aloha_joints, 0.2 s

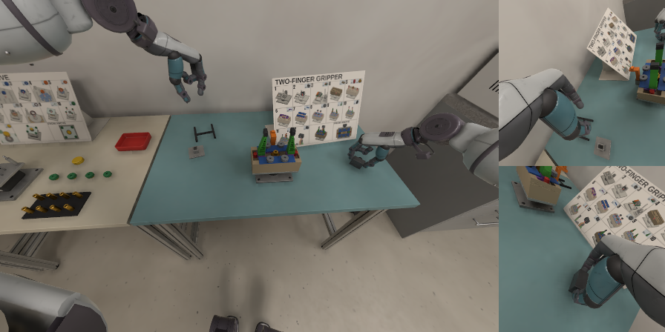R joints 100 66 -88 92 109 -45 -42, 742 -354 36, 3 4 -100, 57 82 5, 24, tips 21 26 153, 22 87 155, 9 54 86. L joints 147 69 -114 116 89 -56 24, 678 286 298, 0 0 -100, -90 44 0, 19, tips 21 -31 153, 22 -86 155, 8 -54 92. Torso joints 458. Base. Head 11 51. Camera 203 14 561, 62 12 -77, 18 -98 0
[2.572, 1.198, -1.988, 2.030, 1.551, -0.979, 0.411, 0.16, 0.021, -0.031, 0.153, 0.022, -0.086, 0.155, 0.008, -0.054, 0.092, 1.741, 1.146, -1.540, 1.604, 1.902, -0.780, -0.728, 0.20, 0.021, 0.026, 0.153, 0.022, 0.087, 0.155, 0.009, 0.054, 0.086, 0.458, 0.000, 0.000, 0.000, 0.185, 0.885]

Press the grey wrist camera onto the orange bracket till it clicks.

[2.570, 1.198, -1.989, 2.031, 1.550, -0.977, 0.411, 0.15, 0.022, -0.031, 0.153, 0.022, -0.085, 0.155, 0.008, -0.054, 0.092, 1.763, 1.153, -1.541, 1.617, 1.900, -0.797, -0.710, 0.08, 0.022, 0.042, 0.150, 0.024, 0.072, 0.151, 0.009, 0.054, 0.083, 0.459, 0.000, 0.000, 0.000, 0.185, 0.885]
